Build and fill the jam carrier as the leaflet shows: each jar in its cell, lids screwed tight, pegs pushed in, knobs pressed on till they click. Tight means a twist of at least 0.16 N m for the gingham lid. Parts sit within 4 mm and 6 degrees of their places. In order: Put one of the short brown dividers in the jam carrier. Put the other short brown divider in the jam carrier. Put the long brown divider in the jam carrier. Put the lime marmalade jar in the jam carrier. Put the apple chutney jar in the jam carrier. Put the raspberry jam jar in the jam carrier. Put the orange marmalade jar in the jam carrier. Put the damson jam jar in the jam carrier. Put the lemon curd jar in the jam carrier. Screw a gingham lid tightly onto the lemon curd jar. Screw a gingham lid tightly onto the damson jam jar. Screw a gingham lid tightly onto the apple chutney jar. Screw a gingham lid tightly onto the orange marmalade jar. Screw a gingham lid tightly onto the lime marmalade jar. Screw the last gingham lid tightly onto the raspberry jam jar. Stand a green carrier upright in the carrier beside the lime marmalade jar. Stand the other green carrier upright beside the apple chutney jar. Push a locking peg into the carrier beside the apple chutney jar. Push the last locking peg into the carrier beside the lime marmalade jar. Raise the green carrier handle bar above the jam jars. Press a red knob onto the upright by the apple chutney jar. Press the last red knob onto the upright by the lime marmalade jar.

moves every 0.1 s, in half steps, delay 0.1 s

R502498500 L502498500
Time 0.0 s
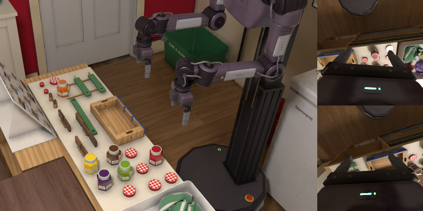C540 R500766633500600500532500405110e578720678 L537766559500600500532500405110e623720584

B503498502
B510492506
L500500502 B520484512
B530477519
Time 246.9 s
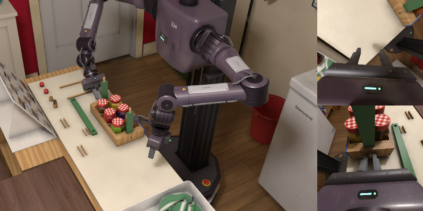C540 R456811625542559432415500447015e447718728 L514788529491598515532489594055e592702522

hold
hold
hold
hold
R502498501500500500514
R502498501500500500511
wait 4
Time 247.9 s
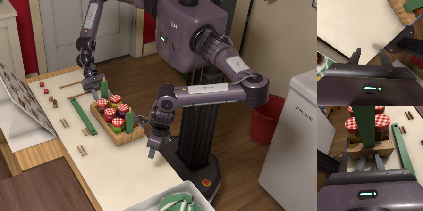C540 R456811625543559432415500447029e447718728 L514788529491598515532489594055e592702522

hold
hold
hold
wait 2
R495490511 L491488511500492500477
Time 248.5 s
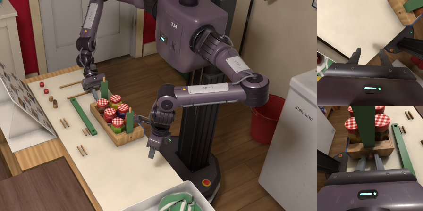C540 R456811625543559432415500447026e447718728 L514788529491598515532489594055e592702522

R489478522 L476478523503482499500
R484472526503502499500 L452476544507468500500
R483468527510504499500 L430482560511454497500
R475462541524512498500 L418490569514444497500
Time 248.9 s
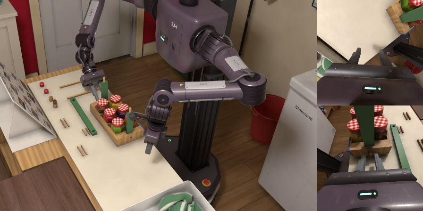C540 R454807628542560432415501448026e449716732 L508784534489598516518486597050e588700521

R462456559539520498500 L411494572515440498500e420476493
R454452575549526500500 L411498577517438499500
R448450585555532503500 L411500577518438497500
R444452592556538504500 L409502576519438495500
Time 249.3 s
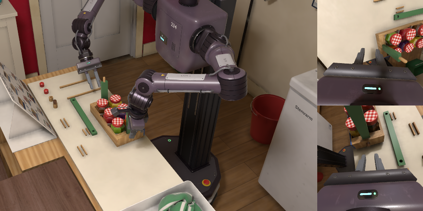C540 R445798641534576445408513463026e455710740 L488783550483596521474475593032e570695519

R443456594555540506500 L407504575519438495500
R448464585549538509500 L407506575520438494500
R457474570540532511500 L408506573522440495500e412516521
R470486549530524509500 L410506574523440493500e413522527
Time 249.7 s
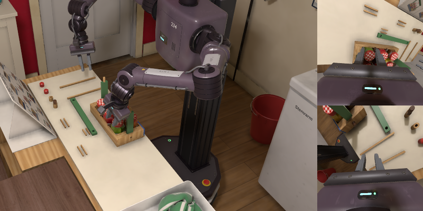C540 R433788660517594471402517497026e458707743 L468784567477594525434466567032e550698522

R480496532519516507500 L410508574524442491500e415528532
R490502517511508505500 L410510574524442491500
R498504508 L411510572524442491500
L411512572527442491500
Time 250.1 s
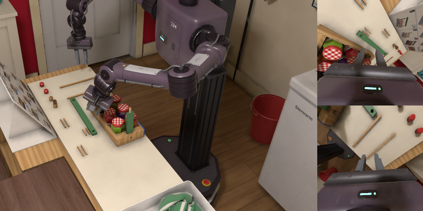C540 R427787668509598484401511513026e457706742 L444787586470590531409464519032e527706531

L412514571528442489500
R503500499 L411516570528444489500
L411516570528446489500e436542571
L413520569529446487500e438536579
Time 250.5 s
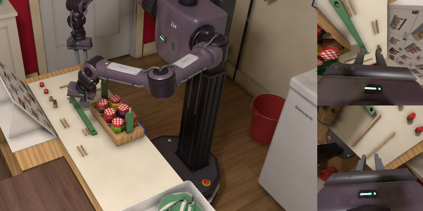C540 R427788669509598485401511513026e457706742 L427790600465587535407472477032e516714541

L414522567529448487500e444542588
L423524561526452488500
L435526549523460489500
L456524534516472493500
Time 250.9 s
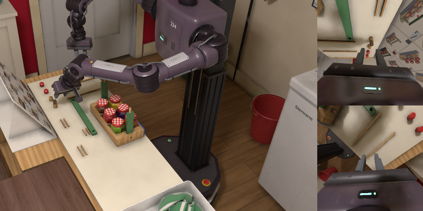C540 R427788669509598485401511513026e457706742 L407795616460583539422491439032e503722559

L475520518509482496500
L488512504
L498508499502498501500
hold
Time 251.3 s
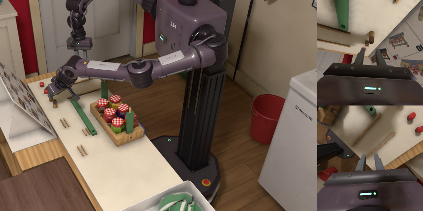C540 R427788669509598485401511513026e457706742 L400800621457581540431500427032e500726570

hold
L503498499
hold
hold
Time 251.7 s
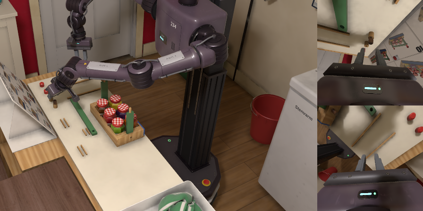C540 R427788669509598485401511513026e457706742 L400801621457581540432500427032e500727570

hold
R504498498 L505496499
L507496497
hold
hold
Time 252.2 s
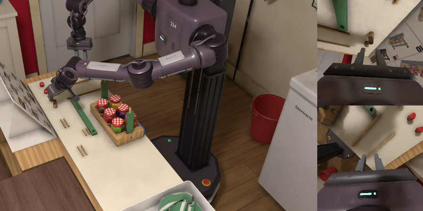C540 R427788668509598485401511513026e457706742 L400800621457581540431500427032e500727570

R504498500
hold
hold
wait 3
L504514500500498500500
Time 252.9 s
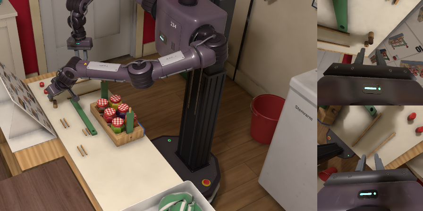C540 R428788668509598485401511513026e457706742 L400800621457581540431500427032e500727570

L504528500
L504530500
L504522498
L504516498
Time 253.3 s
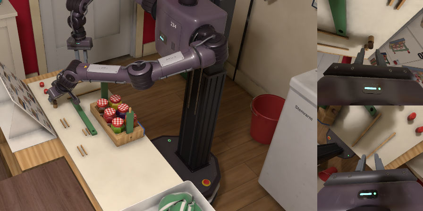C540 R428788668509598485401511513026e457706742 L400806621457581540432500427032e500730572

L503508499
L504502500
hold
hold
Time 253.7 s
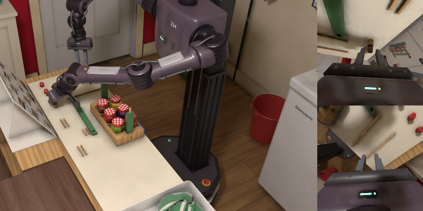C540 R428788668509598485401511513026e457706742 L400808621457581540432500427032e500731573

L504498498500500500468
hold
hold
L504496500
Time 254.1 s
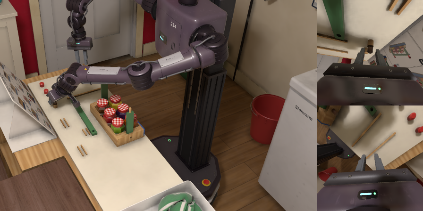C540 R428788668509598485401511513026e457706742 L400808621457581540432500427032e500731573

hold
hold
hold
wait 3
L504484500
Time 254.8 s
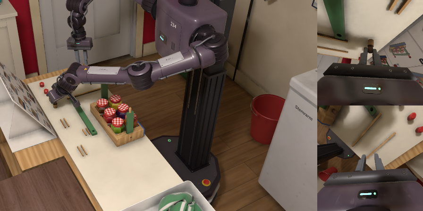C540 R428788668509598485401511513026e457706742 L400808621457581540432500427014e500730573

L504470500
L504466498
L504468493499504502500
L507472474492518509500
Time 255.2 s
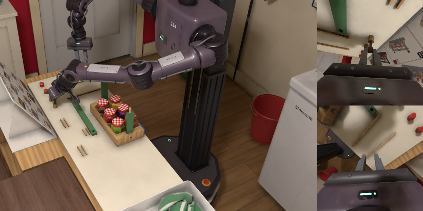C540 R428788668509598485401511513026e457706742 L400803621457581540432500427014e500729571

L510476452487534518500
L523478427481552528500e521470435
L536476410473568537500
L551476402468578544500
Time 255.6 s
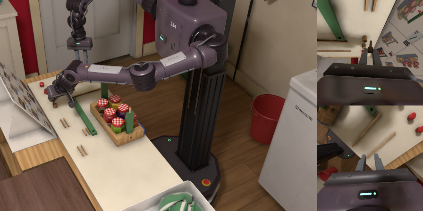C540 R428788669509598485401511513026e457706742 L403798608457579543414478453014e505721555

R503496499 L560478405468582548500
L571482410466582552500
L582486416467580555500
L589488423467578555500e573460434
